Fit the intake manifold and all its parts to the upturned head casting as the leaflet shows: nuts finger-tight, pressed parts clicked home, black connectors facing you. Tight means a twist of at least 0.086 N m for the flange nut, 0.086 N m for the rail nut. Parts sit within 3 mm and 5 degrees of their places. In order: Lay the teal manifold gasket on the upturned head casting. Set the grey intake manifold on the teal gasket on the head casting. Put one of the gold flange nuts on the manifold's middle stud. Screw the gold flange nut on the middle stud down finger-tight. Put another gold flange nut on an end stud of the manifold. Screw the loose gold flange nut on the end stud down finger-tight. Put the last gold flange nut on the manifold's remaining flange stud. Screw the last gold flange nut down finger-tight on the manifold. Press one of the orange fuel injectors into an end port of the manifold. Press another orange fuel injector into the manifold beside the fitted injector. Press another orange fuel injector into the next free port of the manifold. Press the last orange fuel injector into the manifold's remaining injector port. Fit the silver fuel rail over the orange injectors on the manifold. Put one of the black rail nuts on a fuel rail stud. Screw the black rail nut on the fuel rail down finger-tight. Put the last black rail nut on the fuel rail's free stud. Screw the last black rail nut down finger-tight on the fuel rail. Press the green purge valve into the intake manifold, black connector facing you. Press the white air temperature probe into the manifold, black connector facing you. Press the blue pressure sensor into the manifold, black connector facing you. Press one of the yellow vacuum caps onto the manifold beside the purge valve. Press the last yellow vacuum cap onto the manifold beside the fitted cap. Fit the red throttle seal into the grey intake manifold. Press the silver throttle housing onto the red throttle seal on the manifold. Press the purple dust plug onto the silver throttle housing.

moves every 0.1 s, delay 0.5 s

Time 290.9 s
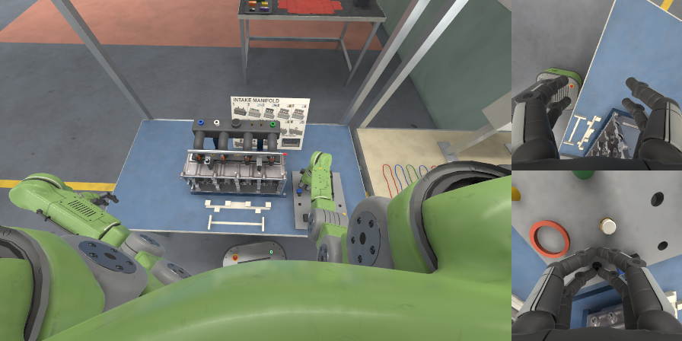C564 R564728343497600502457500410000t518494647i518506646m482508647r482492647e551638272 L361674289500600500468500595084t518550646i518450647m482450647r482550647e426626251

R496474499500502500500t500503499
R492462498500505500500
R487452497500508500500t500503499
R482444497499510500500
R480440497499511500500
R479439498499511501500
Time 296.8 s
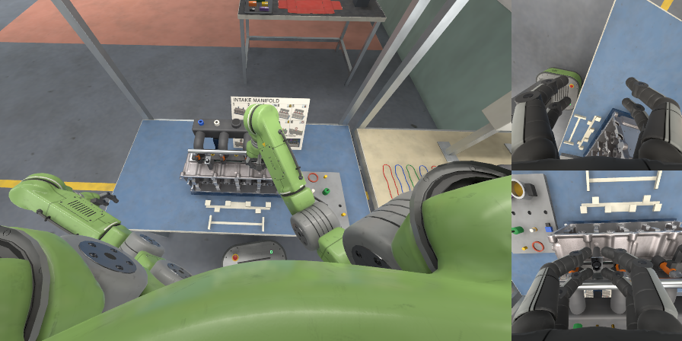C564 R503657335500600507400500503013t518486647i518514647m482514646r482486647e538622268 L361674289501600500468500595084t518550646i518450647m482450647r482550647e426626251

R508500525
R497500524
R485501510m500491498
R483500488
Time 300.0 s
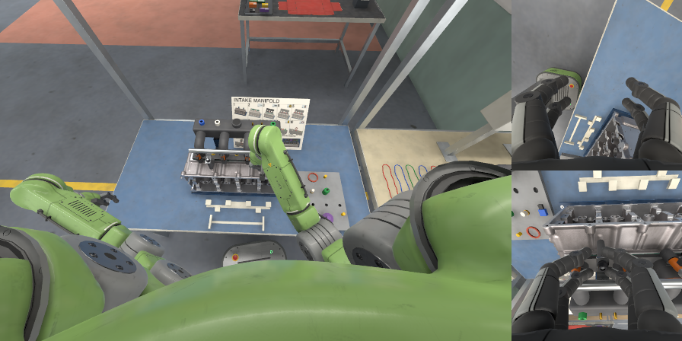C564 R505661339500596526400500503013t518485647i518514647m482518647r482487646e542630262 L361675290501600500468500595084t518550646i518450647m482450647r482550647e426626252

R512501527e493499517
R498501526m500499500e489499520
R486502513m500491498e490499514
R483500490e498499499
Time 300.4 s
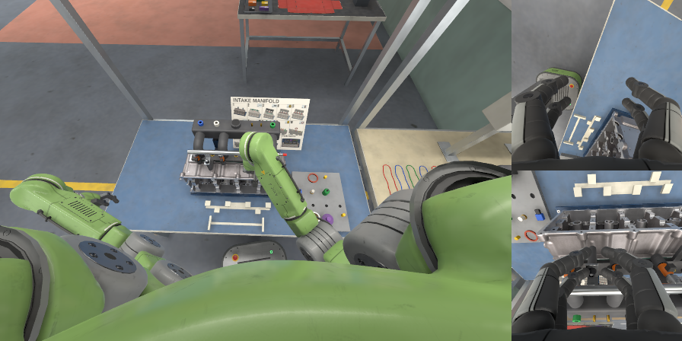C564 R501662331501596527400500503013t518485647i518514647m482514647r482482647e543630256 L360675289500600500468500595084t518550646i518450647m482450647r482550647e426626250

R490499472m500499500e506501487
R506498473e511501483
R517499484e511501487
R518499509r500505498e501499503
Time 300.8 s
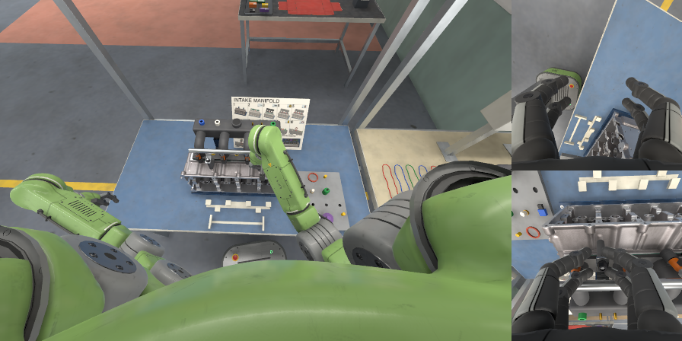C564 R505661339500596526400500503013t518485647i518514647m482517648r482486647e542630262 L361675290501600500468500595084t518550646i518450647m482450647r482550647e426626252

R511501527e493499517
R497501527r500501500e489498520
R486502514m500491498r500499501
R484501490
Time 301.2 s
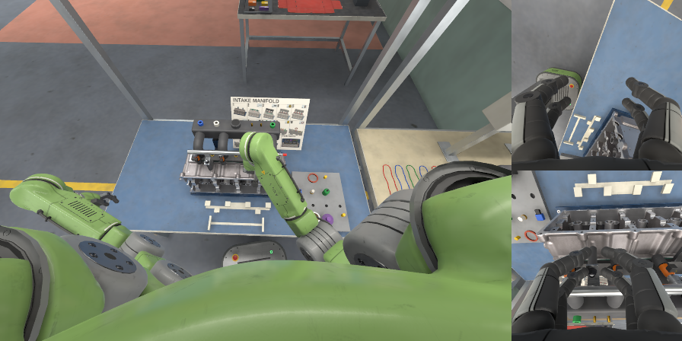C564 R501662331501596527400500503013t518485647i518514647m482514647r482482648e543630256 L360675289500600500468500595084t518550646i518450647m482450647r482550647e426626250

R490499472m500499499
R506498473
R517499485r500509497
R519500510
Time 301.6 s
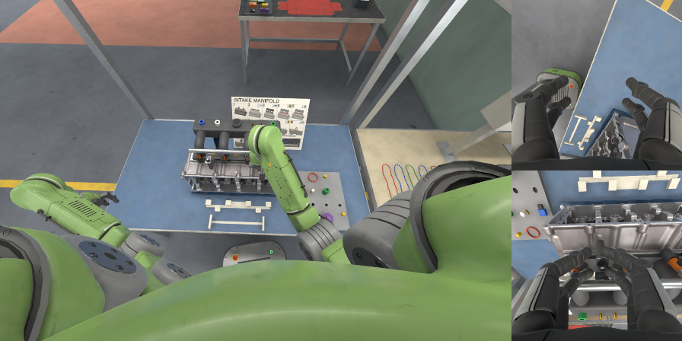C564 R505662339500596526400500503013t518485647i518514647m482518648r482487646e542630262 L361675290501600500468500595084t518550646i518450647m482450647r482550647e426626252

R511501527r500502499
R497500526
R485501513m500491498
R484500490
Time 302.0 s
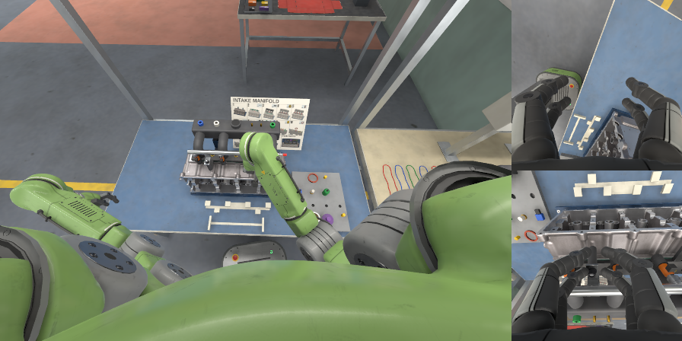C564 R501662331501596527400500503013t518485647i518514647m482513647r482481648e543630256 L360675289500600500468500595084t518550646i518450647m482450647r482550647e426626250

R488499473m500499500
R495498474
hold
R498499496r500510497
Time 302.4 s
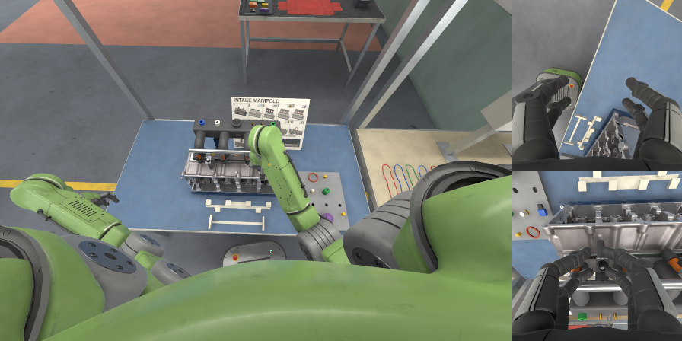C564 R504662339501596526400500503013t518485647i518514647m482516647r482487646e541630262 L361675289501600500468500595084t518550646i518450647m482450647r482550647e427626251

Rr500504499
Rr500501500
Rr500499501
R503500500
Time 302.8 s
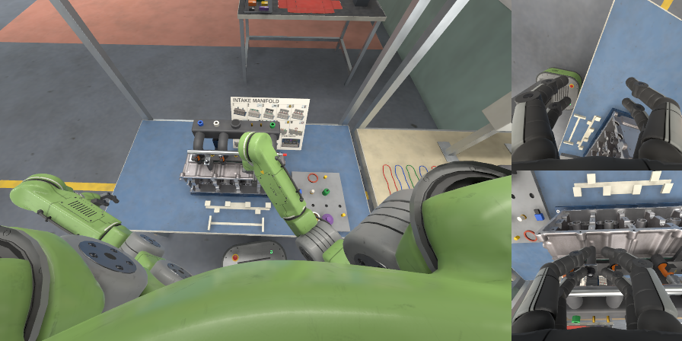C564 R499662332501596527400500504013t518485647i518514647m482514647r482478649e542630257 L360675289500600500468500595084t518550646i518450647m482450647r482550647e426626250

R503500500
Rr500497501
hold
Rr500496501
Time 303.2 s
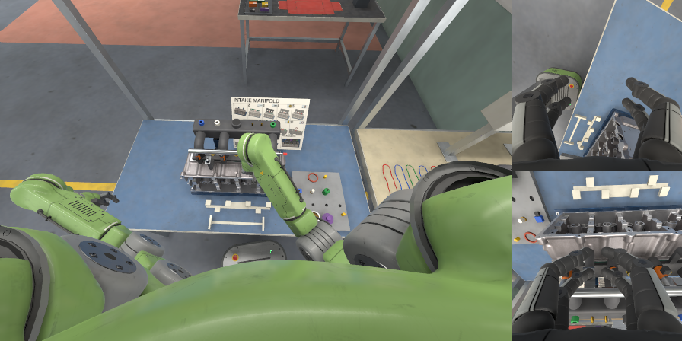C564 R499662332501596527400500504013t518485647i518514647m482514647r482487646e542630258 L361675289501600500468500595084t518550646i518450647m482450647r482550647e426626251

hold
R508500500r500496501
R519500498
R523500506
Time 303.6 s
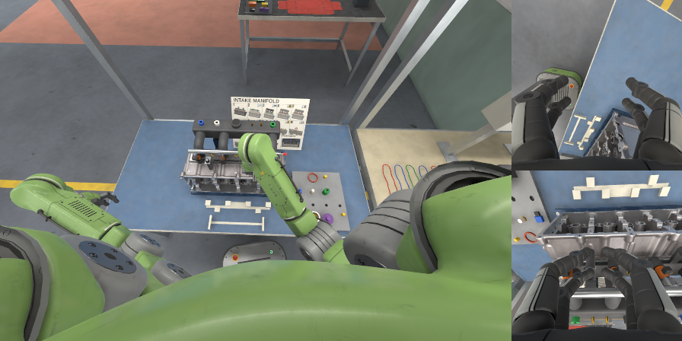C564 R499662332501596527400500504013t518485647i518514647m482514647r482488646e542630259 L361675289500600500468500595084t518550646i518450647m482450647r482550647e426626251

R518500521r500499501
R505499526r500501500
R490501518m500490498
R482501499m500492498
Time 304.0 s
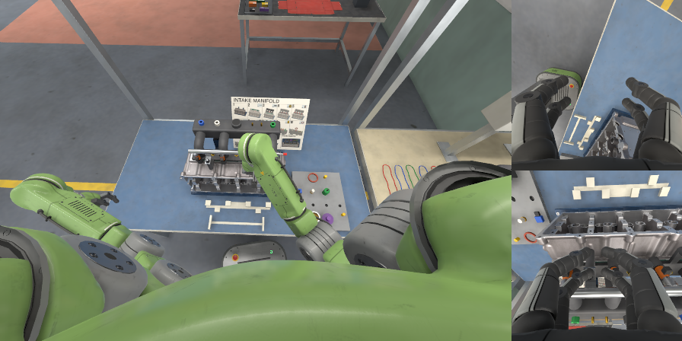C564 R500662332501596526400500504013t518485647i518514647m482514647r482488646e543630258 L361675289501600500468500595084t518550646i518450647m482450647r482550647e426626251

R485499479m500498500
R498499472m500501500r500502499
R513499480m500502500r500507498
R519499499r500509497
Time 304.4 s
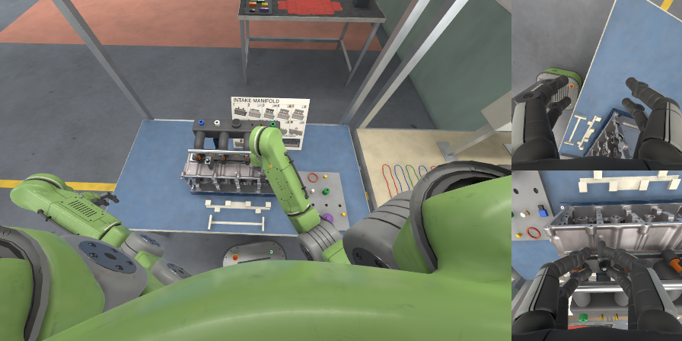C564 R506662339500596526400499503013t518485647i518514647m482520648r482484647e542630261 L361675290501600500468500595084t518550646i518450647m482450647r482550647e426626252

R517500520r500503499e497496509 Le500501500
R505500527r500501500
R491501521m500491499r500499501
R483501501m500491498
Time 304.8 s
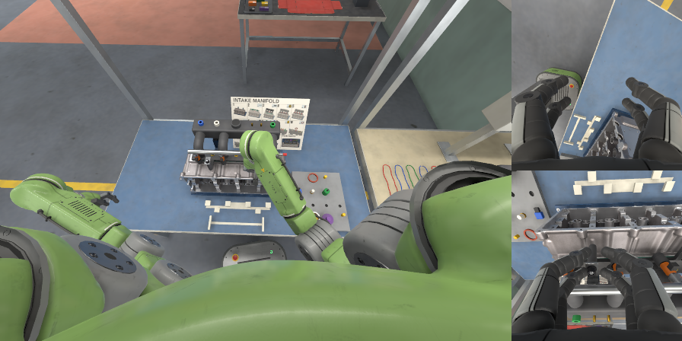C564 R501662333501596527400500504013t518485647i518514647m482512646r482479649e542630258 L361675289500600500468500595084t518550646i518450647m482450647r482550647e426626250

R485499479m500497500
R497499471m500501500r500501499
R512499479m500502500r500506498
R519499499r500508497
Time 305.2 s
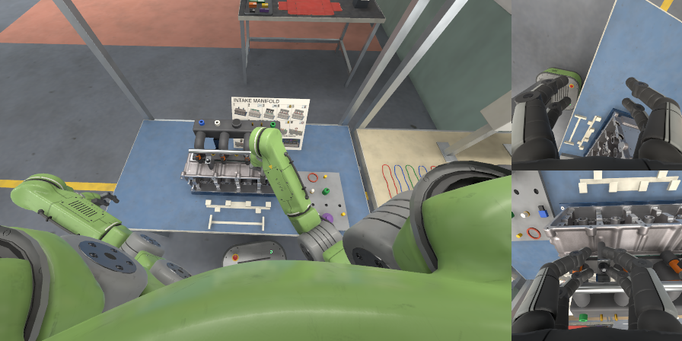C564 R506662339500596527400499503013t518485647i518514647m482521648r482487646e542630261 L361675290501600501467500595084t518550646i518450647m482450647r482550647e426627252

R516500521r500503499
R504500527r500501500
R491501521m500492499r500499501
R484501501m500492498r500499500
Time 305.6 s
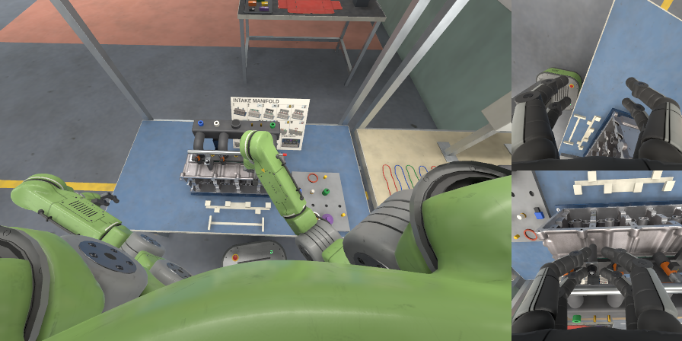C564 R501663333501596527400500504013t518485647i518514647m482513647r482480649e542630257 L360675289500600500468500595084t518550646i518450647m482450647r482550647e426627250

R486500479m500498500
R497500471
R512500479r500506499
R518499499m500501500r500508498
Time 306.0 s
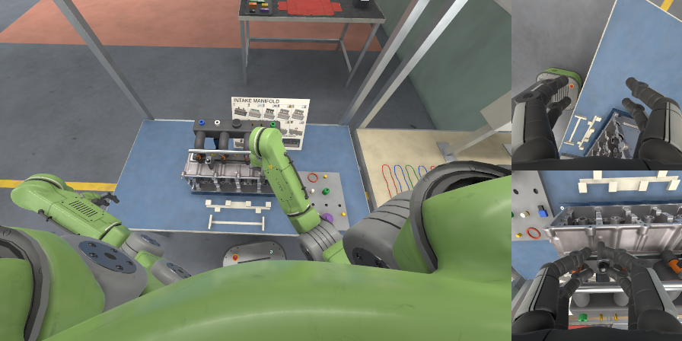C564 R506662339500596527400499503013t518485647i518514647m482520648r482487646e542630261 L361675290501600500468500595084t518550646i518450647m482450647r482550647e426627252

R516500520r500503500
R505500527r500501500
R491501521m500492498r500499500
R484501501m500492498
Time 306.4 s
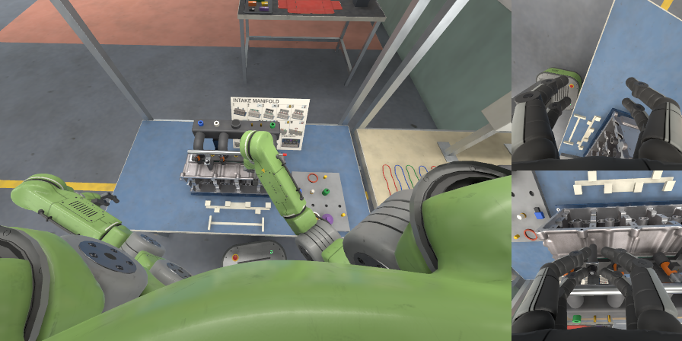C564 R501663333501596527400500504013t518485647i518514647m482513647r482480648e542630257 L360675289500600500468500595084t518550646i518450647m482450647r482550647e426627250

R485500479m500498500
R497499472
R512499479m500501500r500506498
R519499498m500501500r500508498
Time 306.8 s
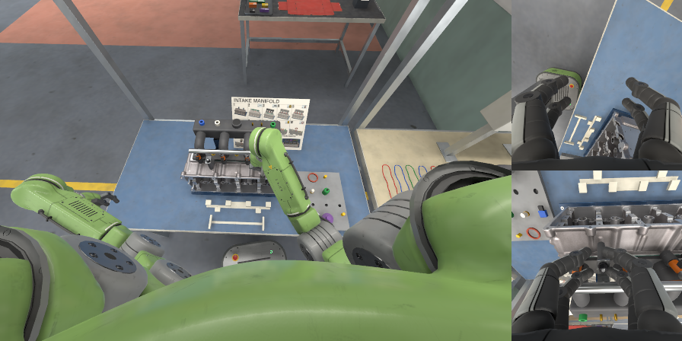C564 R506662339500596527400499503013t518485647i518514647m482520648r482487647e543631261 L361675290501600500468500595084t518550646i518450647m482450647r482550647e426627252

R517500520r500503499
R505500527r500501500
R491501522m500492498r500499500
R483501501m500491498
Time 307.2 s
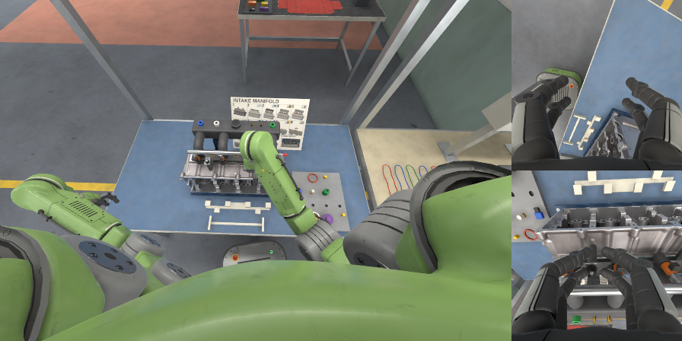C564 R501663333501596527400500504013t518485647i518514647m482513647r482480648e542631258 L360675289500600500468500595084t518550646i518450647m482450647r482550647e426627250

R485499479m500497500
R497499472m500501501
R512499479r500506499
R519499498m500501500r500508498
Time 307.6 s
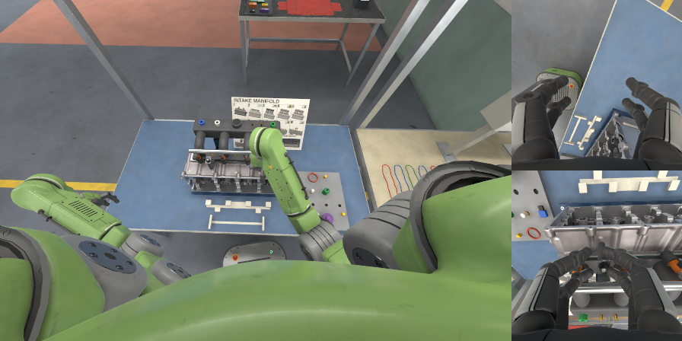C564 R506662339500596527400499503013t518485647i518514647m482521648r482487646e543631261 L361675290501600501468500595084t518550646i518450647m482450647r482550647e426627252

R516500520r500503499
R505500528
R491501522r500499500
R483502501m500492498
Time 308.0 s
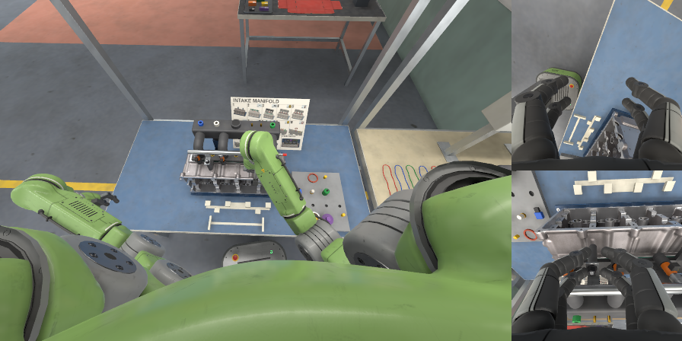C564 R501663333501596527400500504013t518485647i518514647m482513647r482480648e542631258 L360675289500600500468500595084t518550646i518450647m482450647r482550647e426627250

R485500479m500498500
R495497476t500501500
R507495491m500501500r500507498
R511495505r500510498
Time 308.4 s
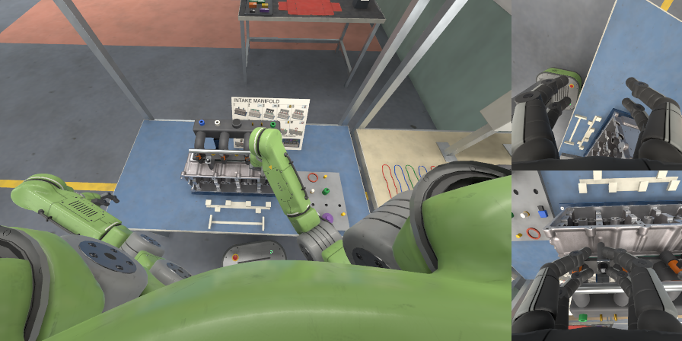C564 R506662339500596527400499503013t518485647i518514647m482520648r482487646e542631262 L361675290501600501468500595084t518550646i518450647m482450647r482550647e426627253

R507498507r500507499
Rr500501500
Rr500499500
hold
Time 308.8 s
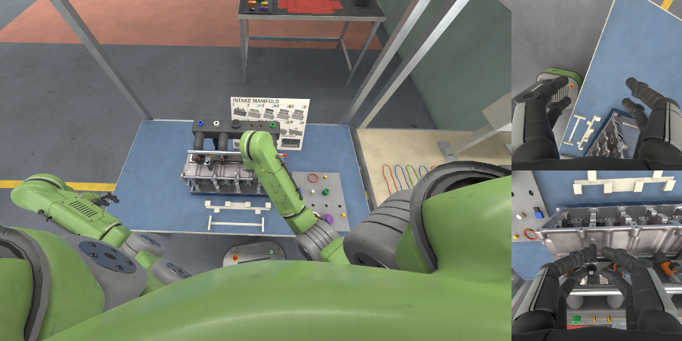C564 R500663334501596527400500504013t518486647i518514647m482513647r482478648e541631258 L360675289500600500468500595084t518550646i518450647m482450647r482550647e426627250

Rr500499500
hold
hold
R501499499
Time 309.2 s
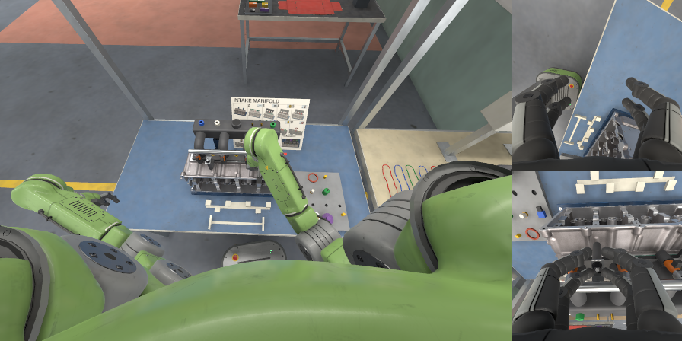C564 R503662336501596526400500504012t518486647i518514647m482514646r482488647e542631260 L361675289501600500468500595084t518550646i518450647m482450647r482550647e426627251

R500499499
R500499498
hold
hold
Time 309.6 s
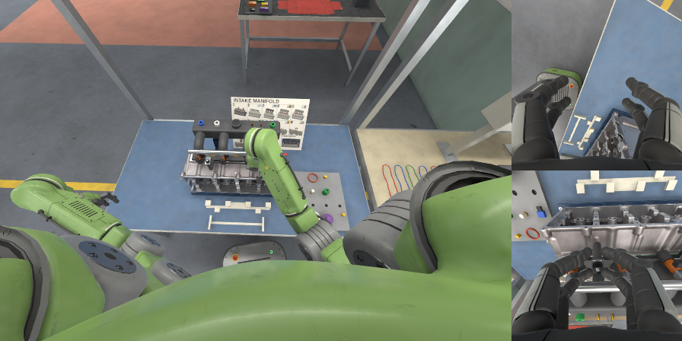C564 R503662336501596526400500503012t518486647i518514647m482514647r482486647e542631260 L361675289500600500468500595084t518550646i518450647m482450647r482550647e426627251

hold
R502500494
R503501489
R505502488
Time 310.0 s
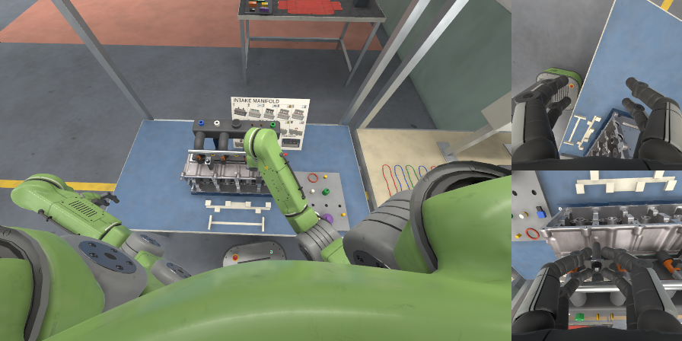C564 R503661336501596526400500504012t518486647i518514647m482514647r482486647e542631260 L361675289501600500468500595084t518550646i518450647m482450647r482550647e426627251

R508502491
R507502496
R505501500
R502500503
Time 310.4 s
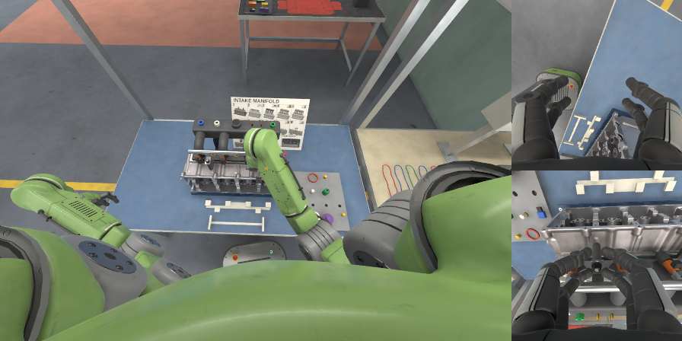C564 R503661335501596526400500503012t518486647i518514647m482514647r482486647e542631259 L361675289500600500468500595084t518550646i518450647m482450647r482550647e426627251

R501500505
R502499507
R504499511
R505499514m500501501
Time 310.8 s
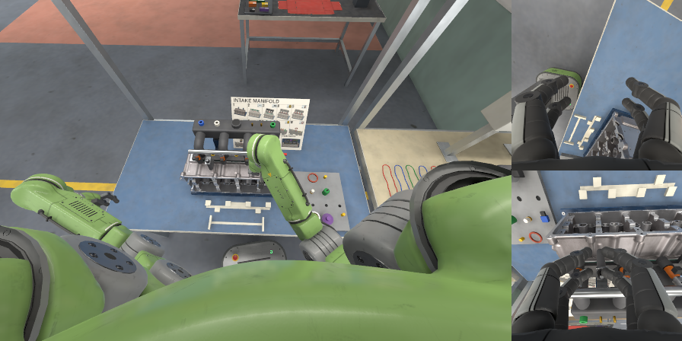C564 R505662332500596527400500503012t518486647i518514647m482514647r482486647e544631256 L361675289500600500468500595084t518550646i518450647m482450647r482550647e426627251

R506499518
hold
Rm500498501
Rm500497501
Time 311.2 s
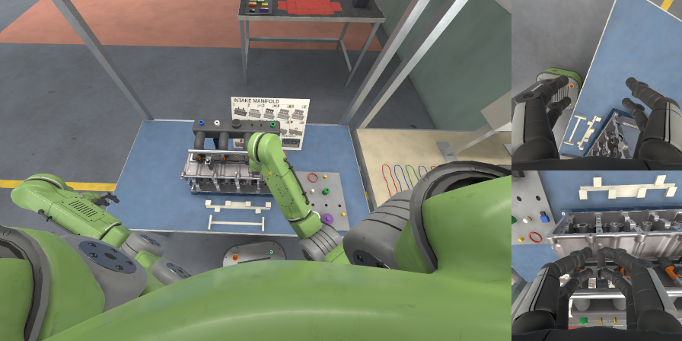C564 R505663333500597526400499503012t518486647i518514647m482513646r482486647e544631258 L361675290501600500468500595084t518550646i518450647m482450647r482550647e426627252

hold
R505500516m500496501
R504500516m500495500
R502500516m500494500
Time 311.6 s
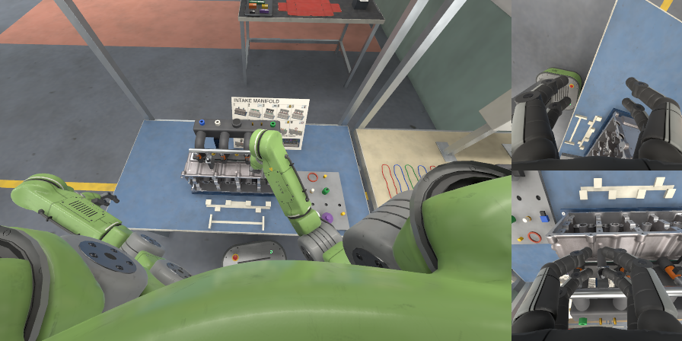C563 R506663336500597525400499502012t518486647i518514647m482517646r482486647e544631261 L361675291501600501467499595084t518550646i518450647m482450647r482550647e426627254

R500500516m500494500
R499500515m500495500
R499500515m500496500
R499499513
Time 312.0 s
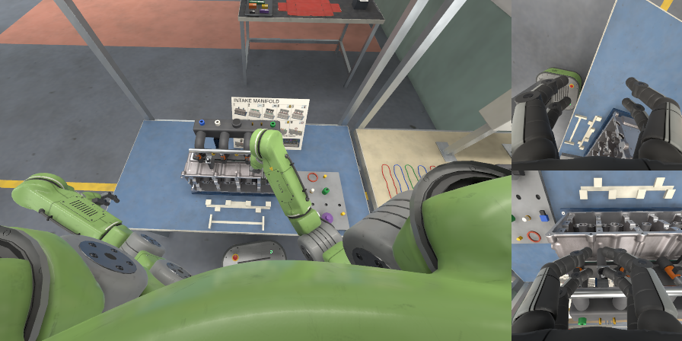C563 R506663336499597525400499501012t518486647i518514647m482517647r482486647e544631261 L361675291501600501468500595084t518550646i518450647m482450647r482550647e426627254

R500497511m500500501
R500496511m500502501
R500495510
Rm500504502
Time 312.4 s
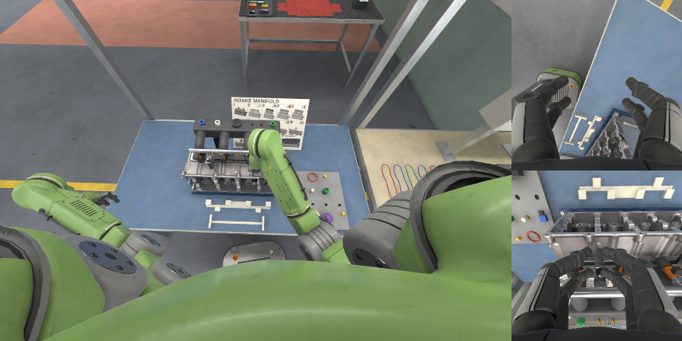C563 R505663336499597525400499501012t518486647i518514647m482513646r482486647e543631262 L361675291500600501468499595084t518550646i518450647m482450647r482550647e426627254

R501495510m500505502
Rm500506502
Rm500507502
Rm500508502
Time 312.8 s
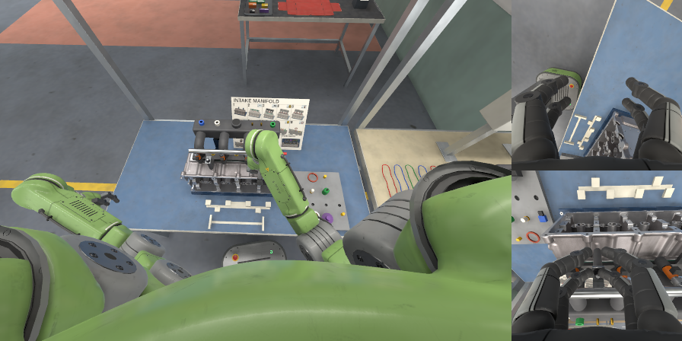C563 R503663335500597524400500502012t518486647i518514647m482509646r482486647e542631261 L361675290500600501468500595084t518550646i518450647m482450647r482550647e426627253

Rm500509502
R500494510t500497500i500502500m500511502r500498500
R501495503t500492500i500508500m500509500r500492500
R504488500t500487500i500513500m500510499r500487500
R513482500
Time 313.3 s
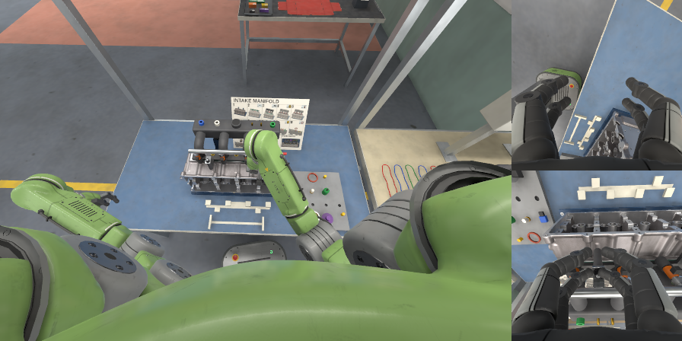C564 R503663334501597524400500503012t518486647i518514647m482510646r482486647e542631260 L361675290500600501468500595084t518550646i518450647m482450647r482550647e426627253

R524479503m500504499
R539482509501500500500
R551489513
R559496513
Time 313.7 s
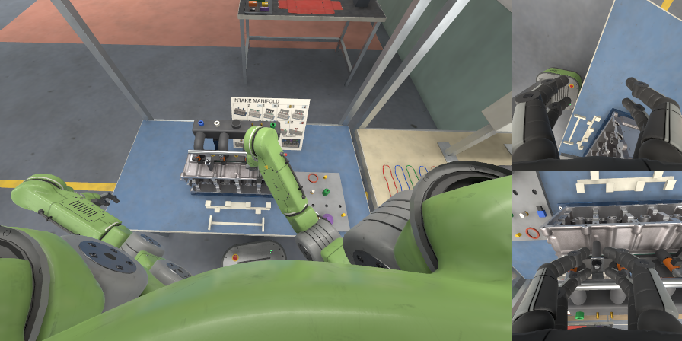C564 R503660336501597526400500503022t518481647i518519647m482522648r482482647e542630259 L361675289501600500468500595084t518550646i518450647m482450647r482550647e426627250

R563502511499500500500
R562512507498500500500
R557522504497500499500
R551533501496501499500
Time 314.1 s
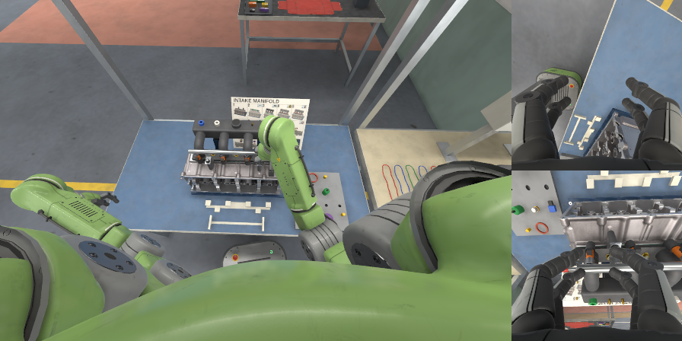C564 R515653339500596527400499503039t518473647i518527647m482527647r482473647e543628260 L361675289501600500467500595084t518550646i518450647m482450647r482550647e426627251

R547542500496501499500
R544548499496500499500
R543551497496500499500
R542552495495500499500
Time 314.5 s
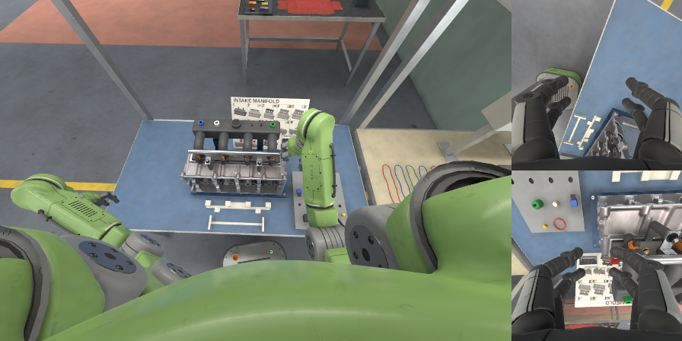C564 R540655343499597525400498503039t518473647i518528647m482527647r482473647e546628258 L361675289501600500468500595084t518550646i518450647m482450647r482550647e426627251

R542552494495500499500
R543551493494500500500
R542551492494501500500
R540551492494501499500
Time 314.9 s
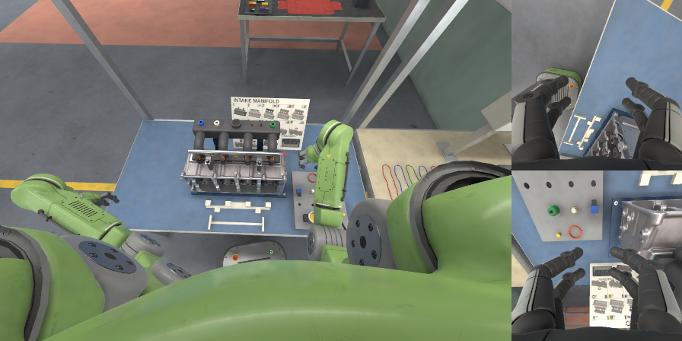C564 R559673343499598519400499503039t518473647i518528647m482527647r482473647e548632259 L361675289501600500468500595084t518550646i518450647m482450647r482550647e426627251

R537550491494500499500
R530545492495500499500
R521538494496500499500
R511527496
